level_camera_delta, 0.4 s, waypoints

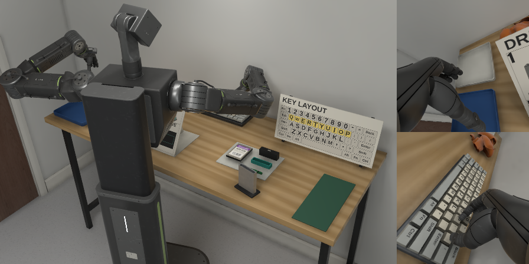R 144 1040 1814, 11 99 -9, -76 14 63, 15, tips 13 20 104, 13 59 105, 6 36 62, -8 34 55, -18 33 50. L -516 820 1822, 0 100 0, -12 0 -99, 81, tips 13 10 103, 18 -89 104, 3 -90 105, -11 -90 102, -24 -88 86. Base. Camera 1096, -2 54 84, 100 5 0

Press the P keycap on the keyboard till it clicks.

R501511500500500500501t500500500i500500500m500500500r500500500l501500500 L500500500500500500500
